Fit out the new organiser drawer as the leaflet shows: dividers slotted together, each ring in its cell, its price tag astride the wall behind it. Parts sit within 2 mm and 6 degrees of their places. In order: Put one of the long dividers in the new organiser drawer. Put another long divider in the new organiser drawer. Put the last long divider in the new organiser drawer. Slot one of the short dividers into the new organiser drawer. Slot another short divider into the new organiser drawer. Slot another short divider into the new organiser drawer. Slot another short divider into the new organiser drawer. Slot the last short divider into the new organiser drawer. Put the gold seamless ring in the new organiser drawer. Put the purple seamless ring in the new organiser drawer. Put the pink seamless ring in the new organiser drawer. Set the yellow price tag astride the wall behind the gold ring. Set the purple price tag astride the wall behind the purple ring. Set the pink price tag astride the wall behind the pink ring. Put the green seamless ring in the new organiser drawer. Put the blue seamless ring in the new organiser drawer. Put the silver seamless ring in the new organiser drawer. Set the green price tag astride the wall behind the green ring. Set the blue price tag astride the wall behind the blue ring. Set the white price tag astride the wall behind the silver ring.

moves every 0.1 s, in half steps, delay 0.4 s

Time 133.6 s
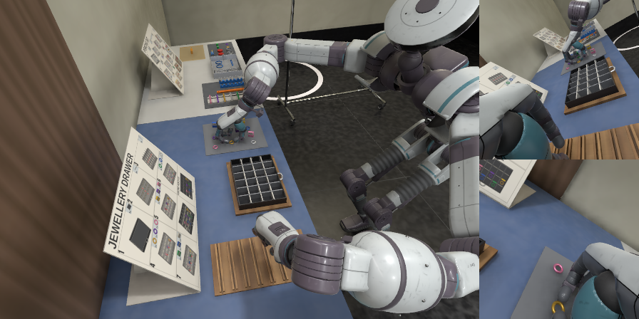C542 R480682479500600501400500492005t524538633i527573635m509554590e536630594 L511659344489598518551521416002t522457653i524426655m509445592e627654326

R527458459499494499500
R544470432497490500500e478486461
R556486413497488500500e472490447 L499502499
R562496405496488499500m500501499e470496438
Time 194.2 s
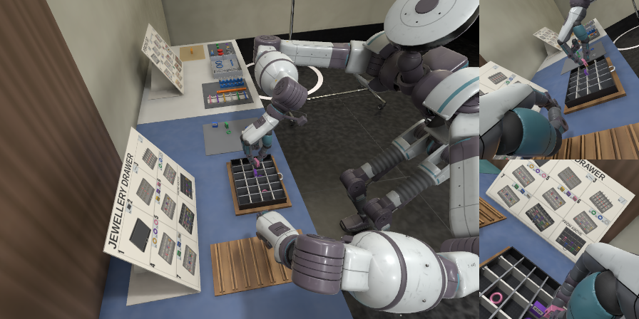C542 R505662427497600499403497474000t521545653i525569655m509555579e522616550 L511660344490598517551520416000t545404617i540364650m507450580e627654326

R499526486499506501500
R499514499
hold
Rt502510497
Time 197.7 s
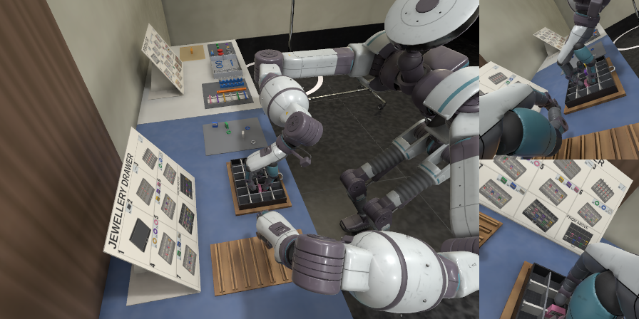C542 R507671406495600500400495504007t521539653i523578655m509554590e522620520 L511659344490598518551520416000t545404617i540364650m507450580e627654326

hold
hold
hold
hold
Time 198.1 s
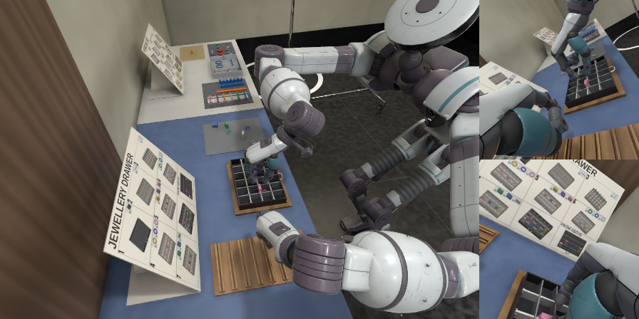C542 R507662407495600500400495504007t521539653i523577655m509554592e522615520 L511659344490598518551520416000t545404617i540364650m507450580e627654326

Rt500498500i499503500
Rt500488502i499516502
Rt500469503i498533502
Rt500457500i499538499
Rt501464497i500534495
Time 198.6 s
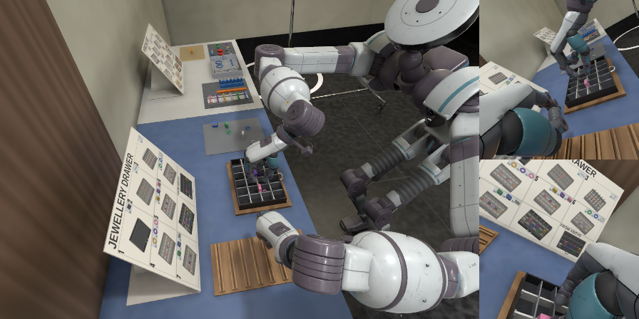C542 R507662407495600500400495504007t521539653i523578655m509554592e522614520 L511659344490598518551520416000t545404617i540364650m507450580e627654326

Rt501477495
hold
Rt500495499
hold
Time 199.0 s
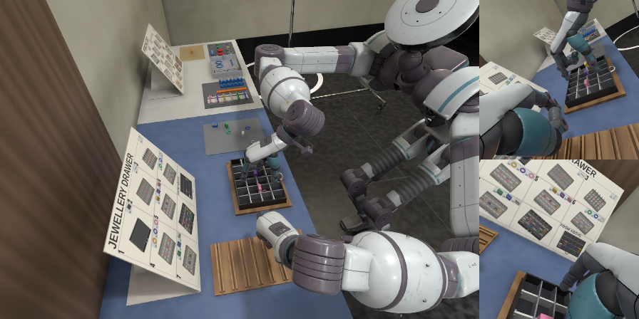C542 R507662407495600500400495504062t521502656i521615656m509554593e522614520 L511659344490598518551520416000t545404617i540364650m507450580e627654326

hold
hold
R493500526500494497500t500507502i500492502
R483502555500486497500t500510502i500488502
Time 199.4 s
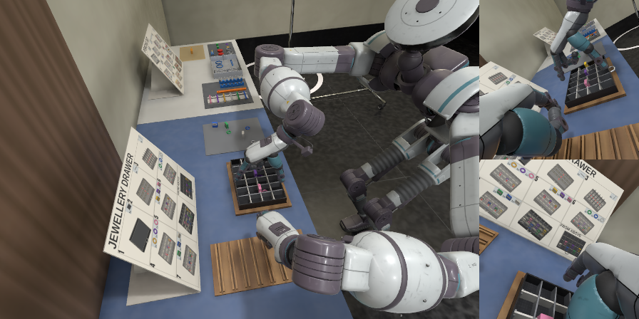C542 R507662407495600500400495504085t522486652i522629653m509554593e522614520 L511659344490598518551520416000t545404617i540364650m507450580e627654326

R471504588500476500500t500512501i500487501e495504615
R468504603500470500500t500511500i500489500e502504632
R464504611500468497500t499509500i499490500e509508647
R464504611500468497500t499509500i499490499e518514646
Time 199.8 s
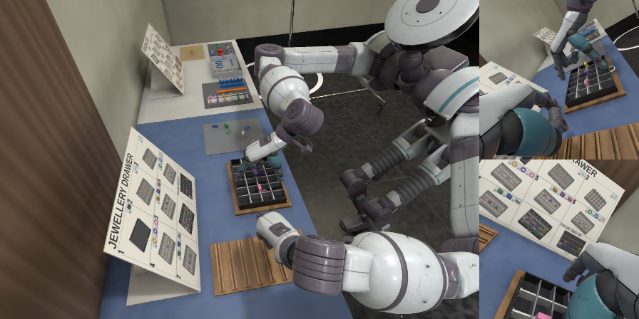C542 R506662409496600501400496501079t522490653i522624654m509554593e522614522 L511660344490598518551521416000t545404617i540364650m507450580e627654326

R464506611500468497500t500510499i500490493e526514643
R464506611500470497500t501509496i502490488e534512640
R461506614500470497500t501509491i503491484
R463506615500468497500t502509486i503491488
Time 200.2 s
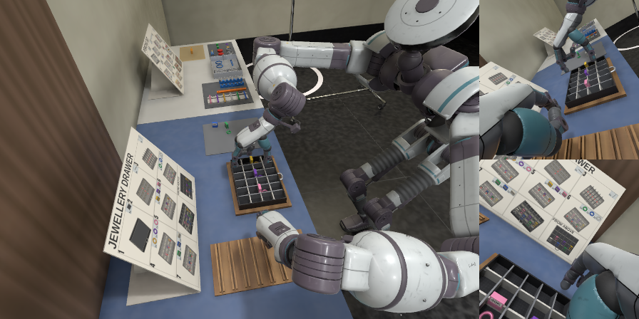C542 R499663430496600500402496481058t521503654i521609655m509554593e522616547 L511659344489598518551520416000t545404617i540364650m507450580e627654326

R462506612500468497500t502508484i502491493e552518618
R462504609500468497500t501508489i500495498e554512607
R462506609500470497500t500509494i500497499e557508598
R464506611500470497500t500507499e559508592
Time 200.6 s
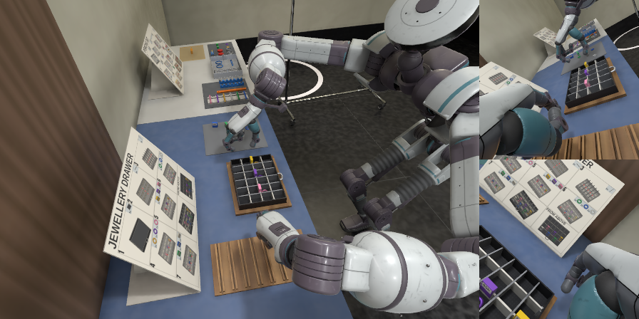C542 R491664452497600500408497460037t522517647i524594639m509554593e528618575 L511659344489598518551521416000t545404617i540364650m507450580e627654326

R465506609500470497500t500498502i500498499m500500499e557512582
R466510605500470497500t500495500i500499500m499500500e553512570
R470522589500474497500t500499499i500498501e542514552
R476532568501480499500t500505499e531514537
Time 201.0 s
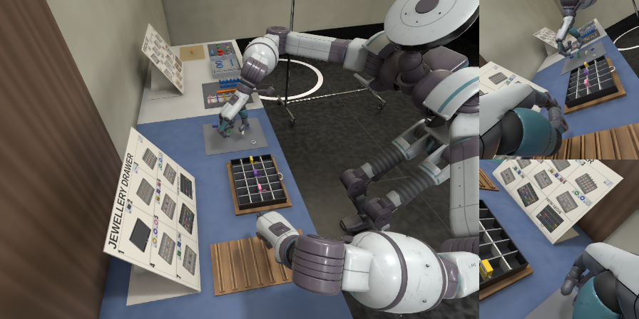C542 R484665474498600500419499441023t524528634i525587635m509554593e538621597 L511659344490598518551520416000t545404617i540364650m507450580e627654326

R487542537e516516518
R496538513t500503500e506512505
R500524500t500501499i500497499
R500510500500500500500i500500499
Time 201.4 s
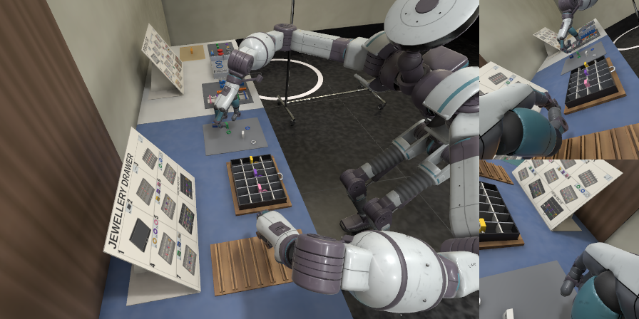C542 R477668493500600500433500426023t524526634i525585635m508554592e549623612 L511659344489598518551520416000t545404617i540364650m507450580e627654326

R500500500i500500499
Rt500501500i500501500
hold
R500506500
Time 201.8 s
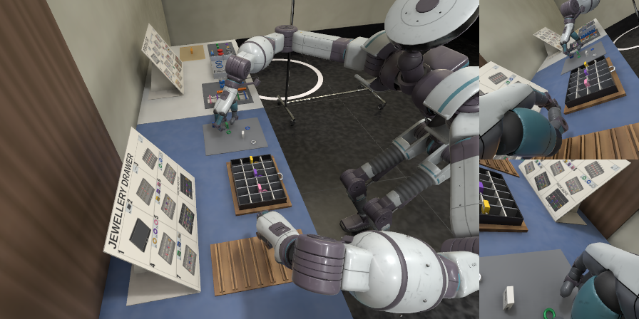C542 R476674496500600500435500424018t524531633i526583635m508554592e551626615 L511659344490598518551520416000t545404617i540364650m507450580e627654326

R500518500
R500528503
R500532503
R499528501
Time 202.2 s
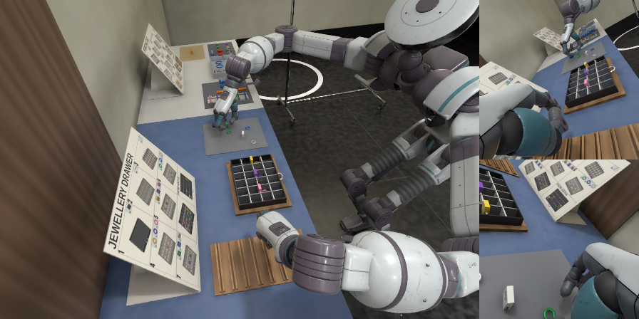C542 R476674496500600500435500424017t524532633i526584635m508554592e551626615 L511659344490598518551520416000t545404617i540364650m507450580e627654326

R500522500
R500514500
hold
R500502500
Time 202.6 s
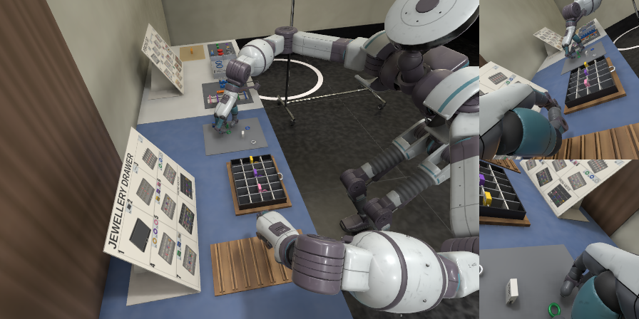C542 R476680497500600500435500424017t524532633i526584635m508554592e551628615 L511659344490598518551520416000t545404617i540364650m507450580e627654326

hold
hold
Rt500503500i500497500
Rt500505500i500495500
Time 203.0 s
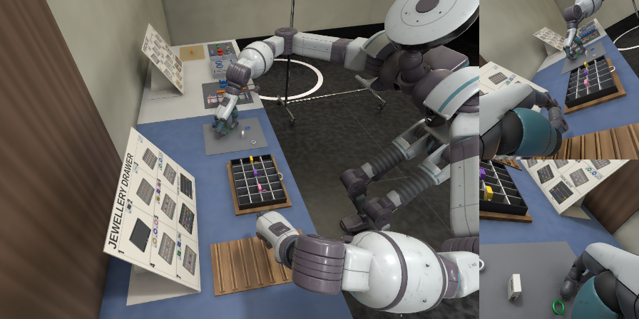C542 R476682497500600500435500424017t524532633i526584635m508554592e551629615 L511659344490598518551520416000t545404617i540364650m507450580e627654326

hold
Ri501495500
Ri501495500
Rt500501500i501495500
Rt500502500i500495500
Rt500503500i500495500
Rt500504500i500495500
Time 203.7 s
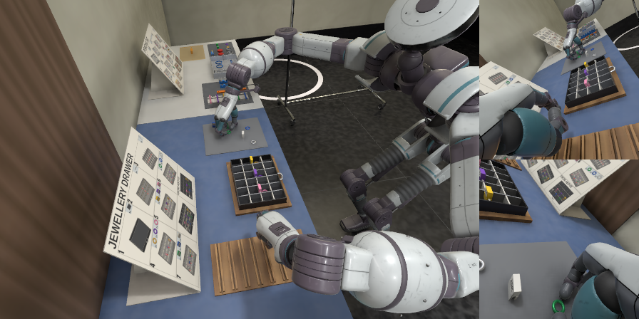C542 R476682497500600500435500424010t524536633i526579635m508554592e551629615 L511659344490598518551520416000t545404617i540364650m507450580e627654326

Rt500500499i500499499
Rt500502498i500498498m501500498
Rm501500496
R500496500t501504499i501497499
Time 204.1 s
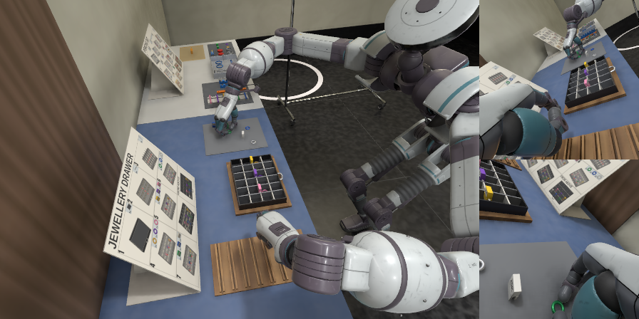C542 R476682497500600500435500424005t524538633i527573636m508554592e551629615 L511659344490598518551520416000t545404617i540364650m507450580e627654326

R500492500m500500496
R500478500m500500496
R500462500t500503499m500500496
R507448490500502500500e494478495
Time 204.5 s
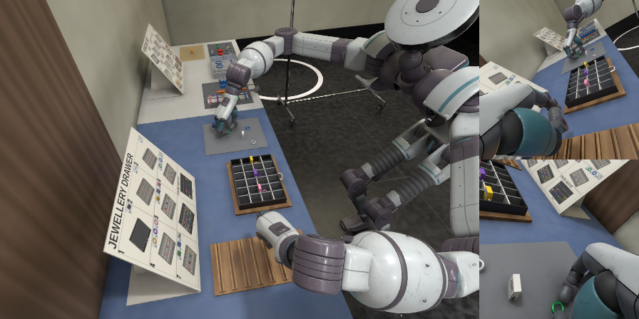C542 R476682497500600500435500424005t524538633i527573635m509554590e551629615 L511659344490598518551520416000t545404617i540364650m507450580e627654326

R517446472499508499500e490474491
R532456448499514499500i500496498m500501499
R546476423499522499500
R558492407499526499500
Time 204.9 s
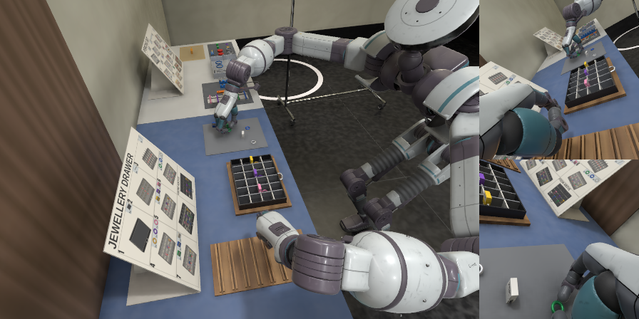C542 R476678497500600500435500424005t524538633i527573636m509554585e551628615 L511659344490598518551520416000t545404617i540364650m507450580e627654326

R561498401499528499500e453492438
R561498401499528499500e450490430
R562498400499528499500e447488419
R562502400499528499500e445496409
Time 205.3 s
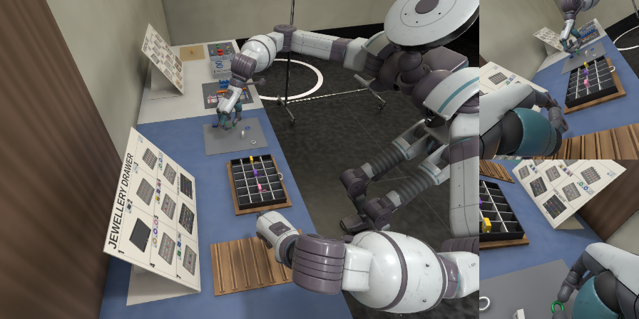C542 R482670488501600499428500431005t524538633i527573636m509555584e548624611 L511659344490598517551520416000t545404617i540364650m507450580e627654326

R561500398499528499500e445496398
R561500398499528499500e447494389
R562500400500528500500e451488385
R557504408500526500500e458494386
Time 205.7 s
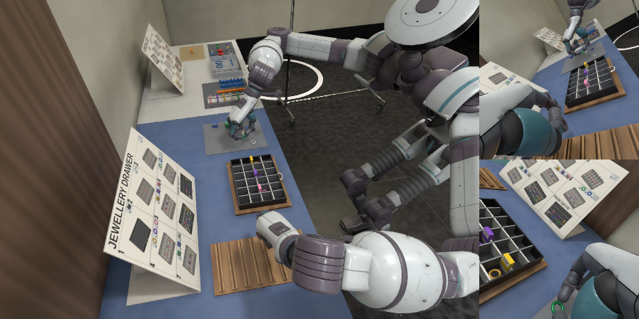C542 R495669468502600498416500446006t524538633i527573636m509555583e538623597 L511659344490598517551520416000t545404617i540364650m507450580e627654326

R550510421500522500500e467502397
R534520445500516500500e478508426
R517528472e490512461
R507528493500502500500e497514492
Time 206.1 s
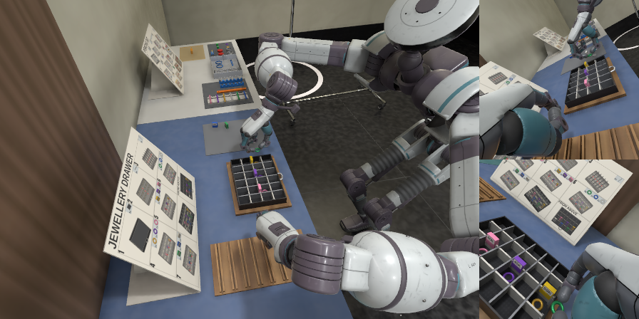C542 R507669448502600496407500464006t524538633i527573636m509555583e528622576 L511659344490598517551520416000t545404617i540364650m507450580e627654326

hold
R500502500
hold
hold
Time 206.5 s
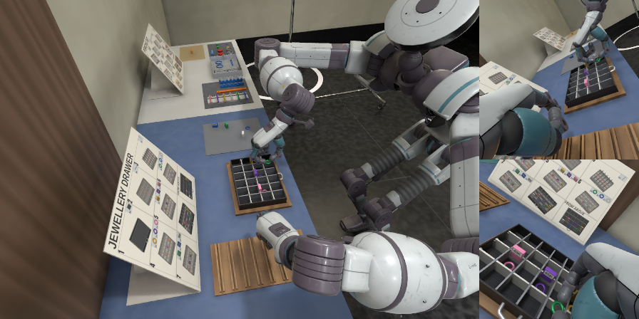C542 R515673436501600496403500475006t524538633i527573636m509555583e523623560 L511660344490598518551520416000t545404617i540364650m507450580e627654326

Ri500497499
Rt500501500i500499500
Rt500499500i500501500
hold
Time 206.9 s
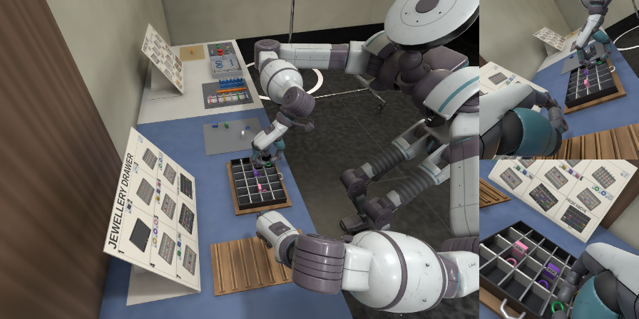C542 R515675436501600495403500475006t524538633i527573636m509555583e523624560 L511659344490598518551520416000t545404617i540364650m507450580e627654326

Rt500498500i500502500
Rt500496500i499506500m500499504
Rt500494501i499509500m500499506
Rt500494500i499508499m500500507
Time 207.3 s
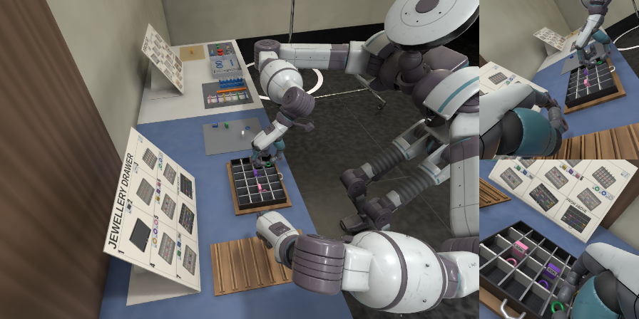C542 R515675436501600495403500475006t524538633i527573636m509555583e523624560 L511659344490598518551520416000t545404617i540364650m507450580e627654326

Rt500497500m500500505
Rt500500499i500502500
R500498503t500501500m500500502
R496482513
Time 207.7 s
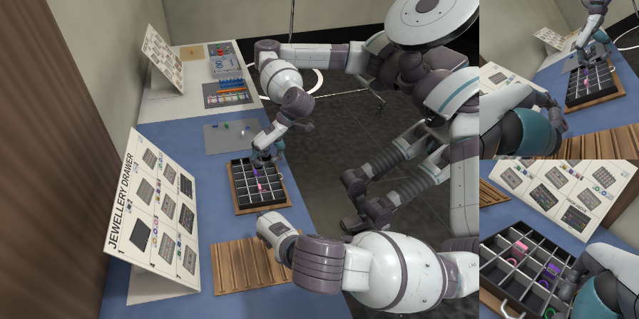C542 R515675436501600495403500475012t524534634i526579636m509554587e523624560 L511659344490598518551520416000t545404617i540364650m507450580e627654326

R493468529
R486470560e517486562
R480486587e528490588
R475496607503500500500e537494605
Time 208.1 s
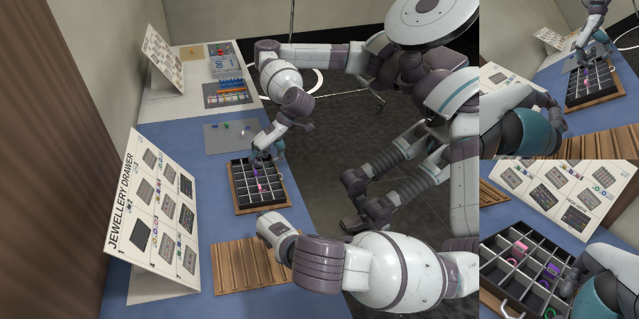C542 R515675436501600496403500475017t524532633i526584635m509554592e523624560 L511659344490598518551520416000t545404617i540364650m507450580e627654326

R472500610e543500604
R474502612503500500500e548504604
R475502610503500500500e554506604
R472498610e559500598
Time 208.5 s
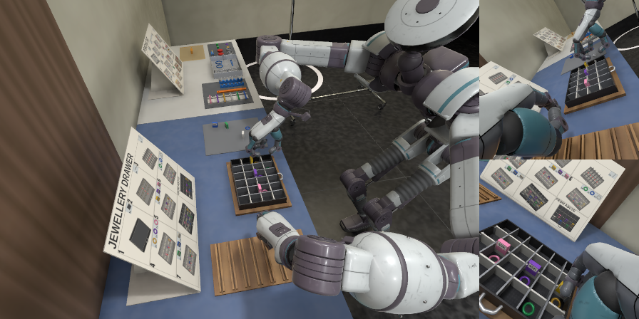C542 R512670447501600496403500475017t524532633i526584635m509554593e526622571 L511660344490598518551521416000t545404617i540364650m507450580e627654326

R472498610503500500500e564500599
R472498610e566500588
R472500607503500500500e567504583
R475504599e566502574
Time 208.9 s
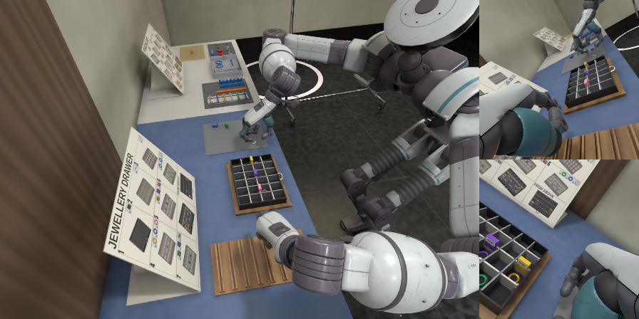C542 R507670469501600497403500475017t524532633i526584635m509554593e536622593 L511659344490598518551520416000t545404617i540364650m507450580e627654326

R478510589503502500500e558502561
R486520557
R493528526501500501500
R497522506
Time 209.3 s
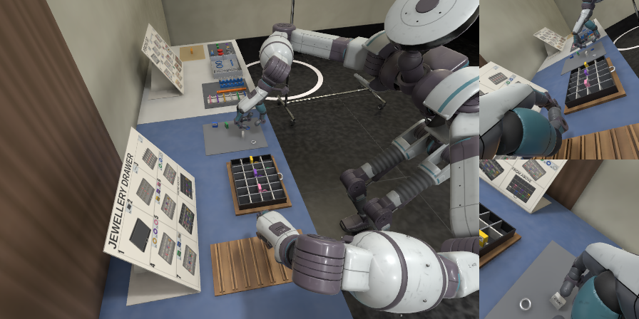C542 R501670491500600499403500475017t524532633i526584635m509554593e549622612 L511659344489598518551521416000t545404617i540364650m507450580e627654326

hold
R500502500
hold
hold
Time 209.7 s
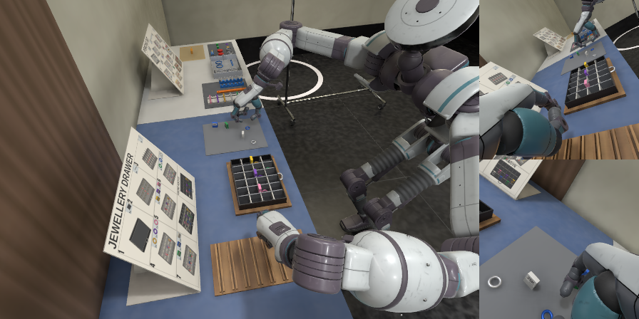C542 R498673504500600500403500475017t524532633i526584635m509554593e557624621 L511659344490598518551520416000t545404617i540364650m507450580e627654326

R501512499
R504524498
R504532498
R503532500
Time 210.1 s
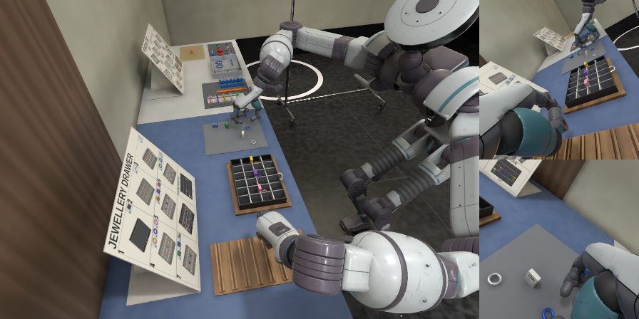C542 R497674504500600500403500475017t524532633i526584635m509554593e557624622 L511659344490598518551520416000t545404617i540364650m507450580e627654326

R500526500
R500518500
R500508500
R500504500
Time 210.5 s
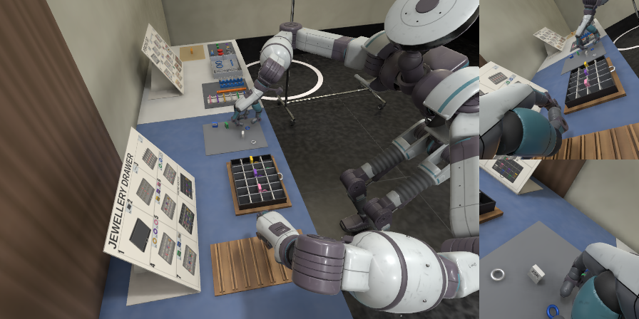C542 R498678503500600500403500475017t524532633i526584635m509554593e557625622 L511659344490598518551520416000t545404617i540364650m507450580e627654326

hold
hold
Rt500504500i500496500
Rt500505500i500495500
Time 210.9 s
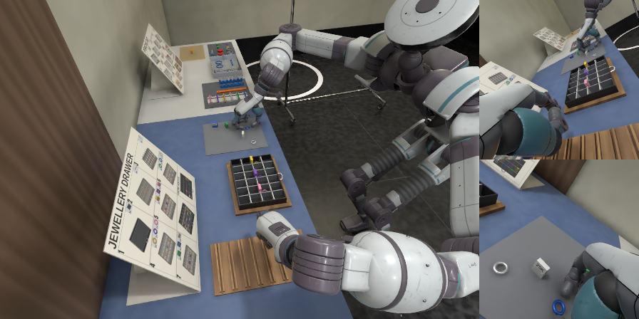C542 R498682503500600500403500475017t524532633i526584635m509554593e557627622 L511659344490598518551520416000t545404617i540364650m507450580e627654326

Ri500495500
Ri501495500
Rt500502500i501495500
Ri501495500
Rt500502500i500495500
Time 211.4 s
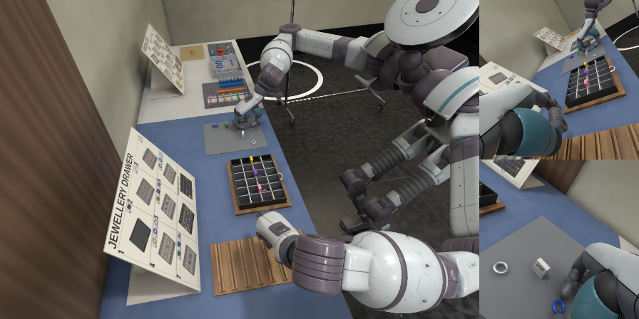C542 R498682503500600500403500475011t524536634i526580635m509554593e557627622 L511659344490598518551520416000t545404617i540364650m507450580e627654326

Rt500503500i500495500
Rt500499500i500499500
Rt500502498i500498498m500500499
Rm500500496
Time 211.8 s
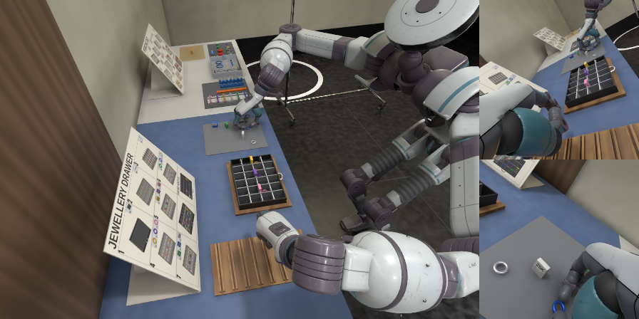C542 R498682503500600500403500475006t524538634i527574635m509554593e557627622 L511659344490598518551520416000t545404617i540364650m507450580e627654326

Rt501504499i501497499
R500496500m500500496
R500492500t500504499m500500496
R500478500i500496498m500500496
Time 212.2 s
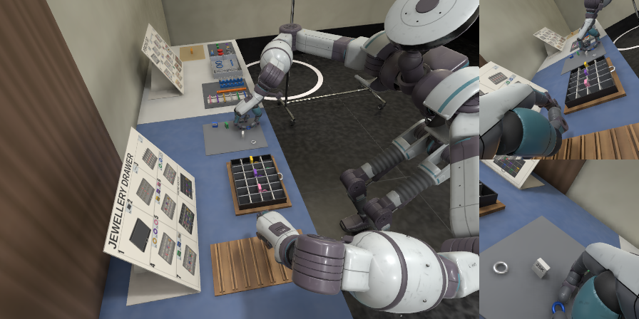C542 R498682503500600500403500475005t524538633i527573635m509554592e557627622 L511659344490598518551520416000t545404617i540364650m507450580e627654326

R500460500
R502446489m500501497e490478491
R507444466e475472477
R514456437499500499500
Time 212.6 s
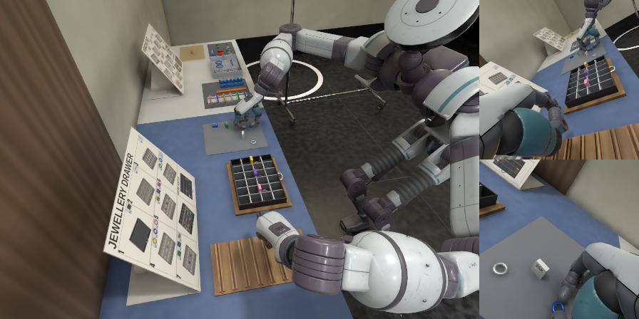C542 R498681503500600500403500475005t524538634i527573636m509554587e557627622 L511659344490598518551520416000t545404617i540364650m507450580e627654326

R519476409
R524496391e425494413
R525502381499500499500e423492400
R526500380
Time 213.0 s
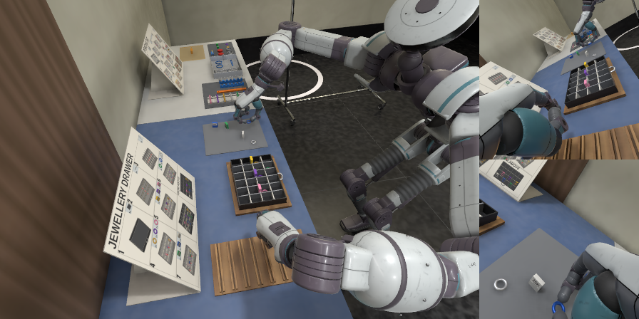C542 R499671499500600500403500475005t524538634i527573636m509555583e555623620 L511659344490598517551520416000t545404617i540364650m507450580e627654326

R527498381497500500500
R527498381e439500389
R526500383e446494388
R525500381497500500500e452494383
